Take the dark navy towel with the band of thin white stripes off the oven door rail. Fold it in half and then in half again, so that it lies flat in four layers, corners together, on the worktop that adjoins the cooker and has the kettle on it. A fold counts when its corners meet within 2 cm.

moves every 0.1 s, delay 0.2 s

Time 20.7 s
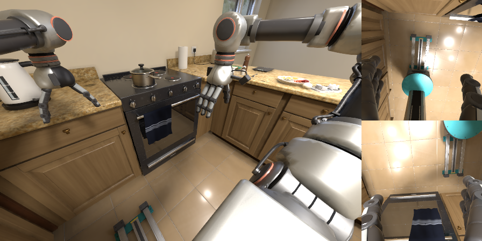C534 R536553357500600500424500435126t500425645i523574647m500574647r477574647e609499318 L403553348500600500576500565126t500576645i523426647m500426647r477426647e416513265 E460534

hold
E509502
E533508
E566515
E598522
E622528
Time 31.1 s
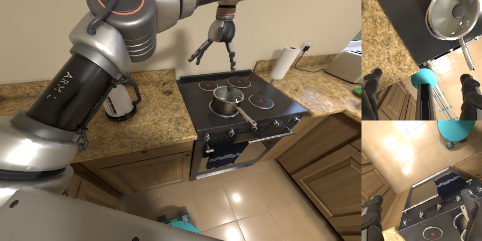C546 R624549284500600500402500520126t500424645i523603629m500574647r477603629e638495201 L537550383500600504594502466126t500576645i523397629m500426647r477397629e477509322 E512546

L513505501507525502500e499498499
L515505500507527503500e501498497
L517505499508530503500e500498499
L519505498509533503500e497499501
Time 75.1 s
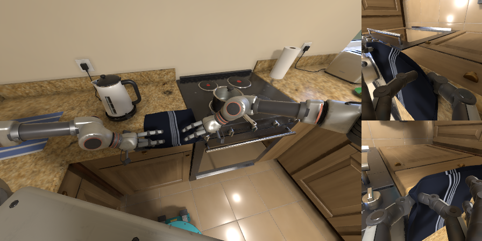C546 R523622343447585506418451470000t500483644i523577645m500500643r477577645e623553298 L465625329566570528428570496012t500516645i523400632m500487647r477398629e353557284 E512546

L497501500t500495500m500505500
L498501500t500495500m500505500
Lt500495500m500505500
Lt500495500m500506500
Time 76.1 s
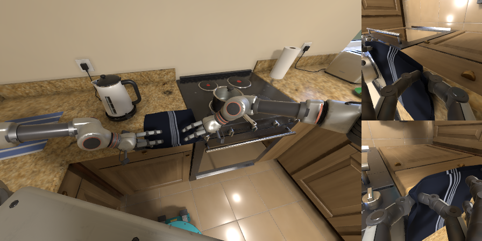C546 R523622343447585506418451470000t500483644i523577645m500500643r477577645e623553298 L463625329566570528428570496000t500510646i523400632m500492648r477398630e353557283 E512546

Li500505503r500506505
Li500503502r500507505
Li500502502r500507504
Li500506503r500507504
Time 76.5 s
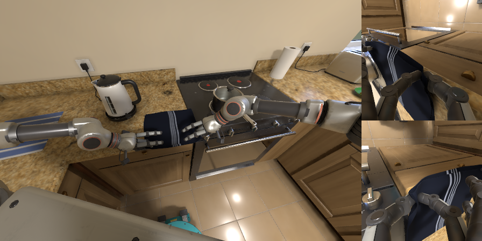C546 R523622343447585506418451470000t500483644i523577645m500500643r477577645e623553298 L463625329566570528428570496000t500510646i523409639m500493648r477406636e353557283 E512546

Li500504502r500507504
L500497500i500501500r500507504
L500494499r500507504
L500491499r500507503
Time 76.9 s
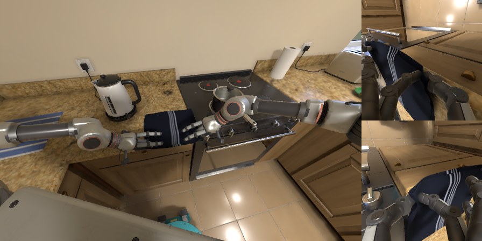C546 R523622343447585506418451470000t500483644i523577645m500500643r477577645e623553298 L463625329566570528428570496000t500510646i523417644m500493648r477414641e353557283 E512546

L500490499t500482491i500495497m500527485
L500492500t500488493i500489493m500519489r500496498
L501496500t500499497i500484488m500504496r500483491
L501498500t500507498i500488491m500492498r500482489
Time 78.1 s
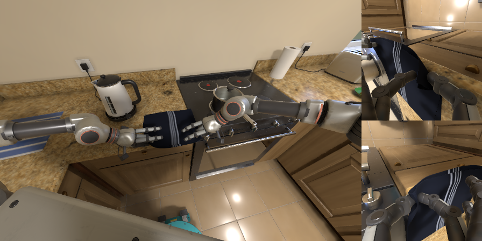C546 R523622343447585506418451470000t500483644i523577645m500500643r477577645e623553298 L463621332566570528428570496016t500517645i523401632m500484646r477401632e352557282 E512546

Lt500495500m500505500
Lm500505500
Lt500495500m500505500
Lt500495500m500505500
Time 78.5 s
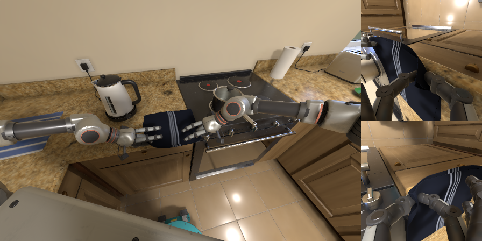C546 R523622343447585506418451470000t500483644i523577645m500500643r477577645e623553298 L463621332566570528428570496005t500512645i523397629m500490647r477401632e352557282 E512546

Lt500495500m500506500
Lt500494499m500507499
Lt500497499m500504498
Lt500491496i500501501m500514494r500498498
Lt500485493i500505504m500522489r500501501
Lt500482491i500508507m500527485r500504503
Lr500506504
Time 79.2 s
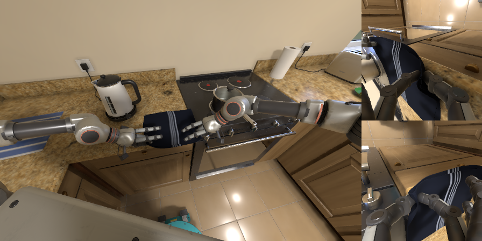C546 R523622343447585506418451470000t500483644i523577645m500500643r477577645e623553298 L463621332566570528428570496000t500510646i523397629m500492648r477401633e352557282 E512546

Li500506505r500506504
Li500507505r500507504
Lr500507504
R500499500 L500499500r500507504
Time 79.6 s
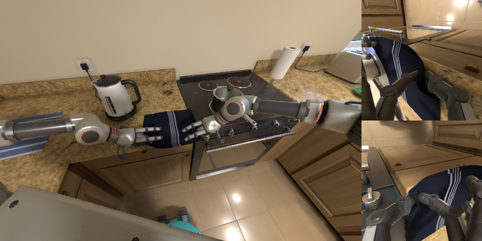C546 R523622343447585506418451470000t500483644i523577645m500500643r477577645e623553298 L463621332566570528428570496000t500510646i523406636m500493648r477408638e352557282 E512546

R499492500499500501500 L499493500499499502500i500504502r500507504
R498483501497499503500 L498484499498499503500i500504502r500507504
R497473501495499505500 L498473498498499505500i500504502r500507503
R496465501493499506500 L497463498497499506500i500505503
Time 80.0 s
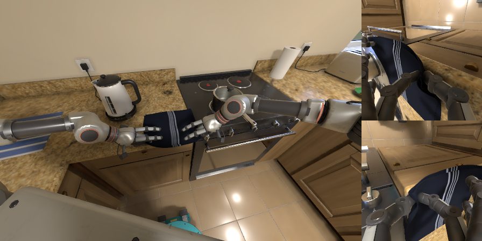C546 R522620343446584506418450470000t500483644i523577645m500500643r477577645e623553298 L463620332565571528428569495000t500510646i523411640m500493648r477415642e352556282 E512546

R496458501492499505500 L496456498496499506500i500505503
R495455500491499502500 L496452498496500505500
R494454498489499499500 L496451499497500503500i500502501
R493455497489500498500 L495452500497500502500
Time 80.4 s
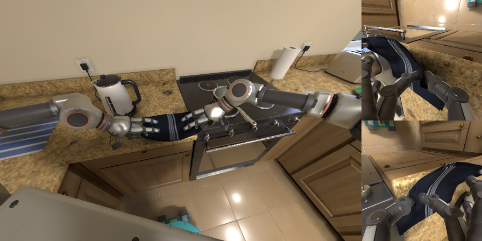C546 R521603343440580495423441475000t500483644i523577645m500500644r477577645e624550298 L461602331558577525422562490000t500510646i523418644m500493648r477422645e351554281 E512546

R494458498490500497500 L495454500497500502500e502488503
R496462498491500497500 L496457500i500501500
R496467498492500497500 L497464500499500501500
R497473498493500497500 L498471499498500501500i500501500
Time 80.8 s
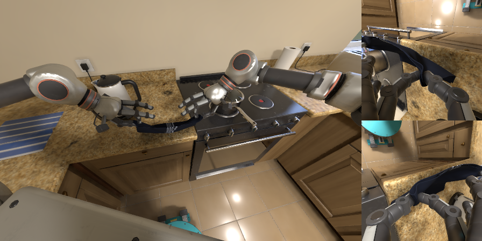C546 R518584342443581483421441484000t500484644i523577645m500500644r477577645e619541301 L458582330555580522420559488000t500510646i523419644m500493648r477422645e352550282 E512546

R497478499495500498500 L498476500i500502501
R498482499496500498500 L498481501
R498487499497499499500 L499486500499500501500
R499491500498500499500 L499490499
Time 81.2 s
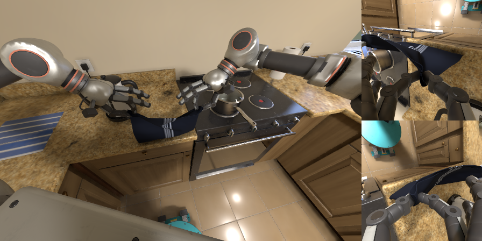C546 R517573341446581476419443490000t500484644i523577645m500500644r477577645e613534302 L457570330554581521419558487000t500510646i523421645m500493648r477422645e353547284 E512546

R500496500 L500495500
hold
hold
R500500500
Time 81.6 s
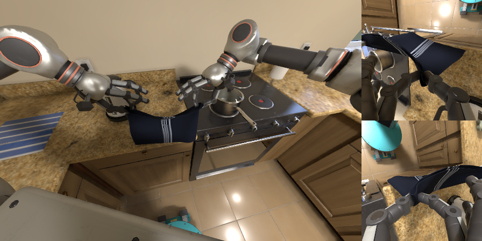C546 R517569341448581473418444491000t500484644i523577645m500500644r477577645e611532303 L457566330554582520419557486000t500510646i523422645m500493648r477422645e354546286 E512546

hold
hold
hold
hold
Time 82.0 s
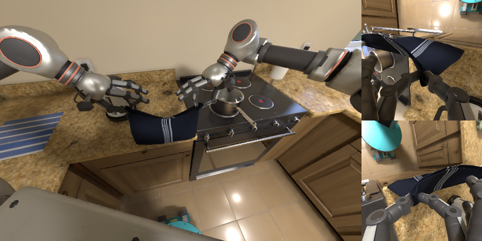C546 R517569341448581473418444491000t500484644i523577645m500500644r477577645e611532303 L457567330554582520419557486000t500510646i523422645m500493648r477422645e354546286 E512546

hold
hold
hold
hold
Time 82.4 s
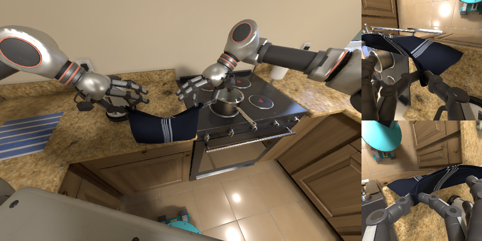C546 R517569341447581473418444491000t500484644i523577645m500500644r477577645e611532303 L457567330554582520419557486000t500510646i523422645m500493648r477422645e354546286 E512546

hold
hold
hold
hold
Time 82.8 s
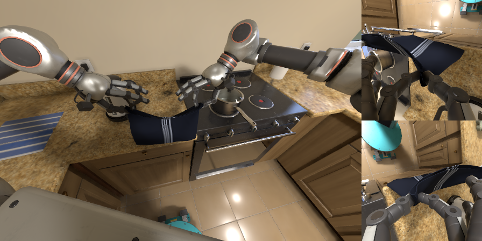C546 R517569341447581473418444491000t500484644i523577645m500500644r477577645e611532303 L457567330554582520419557486000t500510646i523422645m500493648r477422645e354546286 E512546

hold
hold
hold
hold
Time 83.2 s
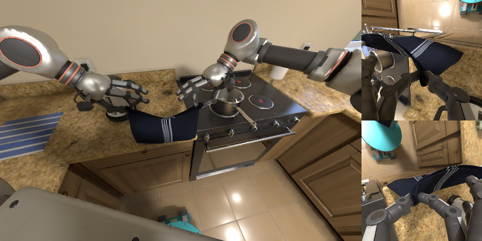C546 R517569341447581473418444491000t500484644i523577645m500500644r477577645e611532303 L457567330554582520419557486000t500510646i523422645m500493648r477422645e354546286 E512546

hold
hold
hold
hold
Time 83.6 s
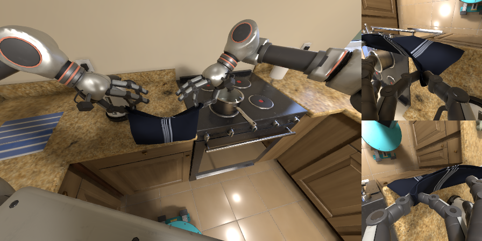C546 R517569341447581473418444491000t500484644i523577645m500500644r477577645e611532303 L457567330554582520419557486000t500510646i523422645m500493648r477422645e354546286 E512546

hold
hold
hold
hold
hold
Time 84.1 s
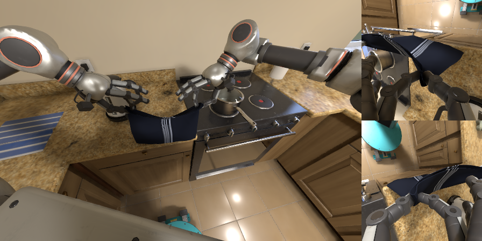C546 R517569341447581473418444491000t500484644i523577645m500500644r477577645e611532303 L457567330554582520419557486000t500510646i523422645m500493648r477422645e354546286 E512546

hold
R500500501 L499500501
R498503507502500501500 L498504507
R496507515504500501500 L497509514501500500500
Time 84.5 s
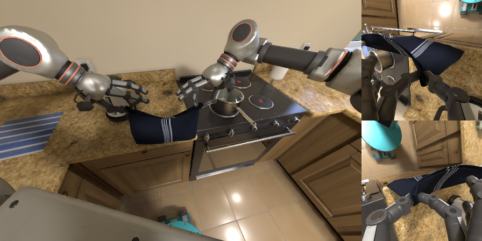C546 R517569341447581473418444491000t500484644i523577645m500500644r477577645e611532303 L457567330554582520419557486000t500510646i523422645m500493648r477422645e354546286 E512546

R494511527507500501500 L495514525502500500500
R492514537510500502500 L492518533503500501500
R490516542513500503500 L491520539505500501500
R491519544515500503500 L491522542507499501500
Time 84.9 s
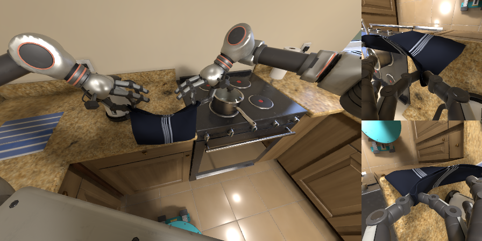C546 R515573350446582480419443486000t500484644i523577645m500500644r477577645e608534305 L455571338554582521419557487000t500510646i523422645m500493648r477422645e354547286 E512546

R491524543516500503500 L491527540508499502500e502502504
R491531541515501503500e488518507 L491533537509500502500e502502504
R492536538514501503500 L491537536509500502500
R492538536514500503500 L492540534509499502500
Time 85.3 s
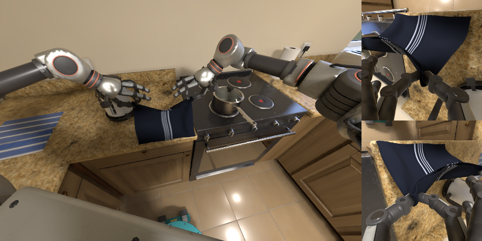C546 R510582368442581496422443474000t500484644i523577645m500500644r477577645e601539309 L451582356552580529417556493000t500510646i523422645m500493648r477422645e355547289 E512546

R493538532513500503500 L493539530509499502500
R494535527511501502500 L494536524507500501500
R497529515507501501500 L497529513505500501500
R500522502504501501500 L500523500
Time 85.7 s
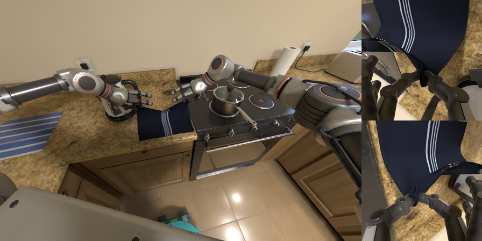C546 R507598383438578510425445464000t500484644i523577645m500500644r477577645e596550312 L447599370550578539416554499000t500510646i523422645m500493648r477422645e357550292 E512546

R504518485500501500500 L504518483499500500500
R507515472496500499500 L507514470496500499500
R508515466493500499500 L509514463493500498500
R508517465492500498500 L509515463492500498500
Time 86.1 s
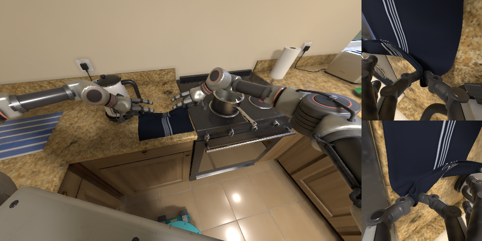C546 R507608382438578513424446463000t500484644i523577645m500500644r477577645e597557312 L448608367549578539416554500000t500510646i523422645m500493648r477422645e357552292 E512546

R507517469492500498500 L508516468492500498500
R506515476493499499500 L507515474493500499500
R504512483494499499500 L505512481494500499500
R503508489496500499500 L503508487496500499500
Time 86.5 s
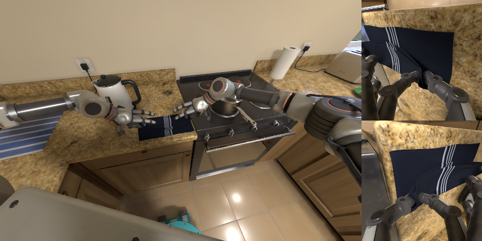C546 R510615368440580505423444469000t500484644i523577645m500500644r477577645e605557309 L452615353552580531417556493000t500510646i523422645m500493648r477422645e355554288 E512546

R501504494 L501504494
R500501498499499500500 L500501498499500500500
hold
hold
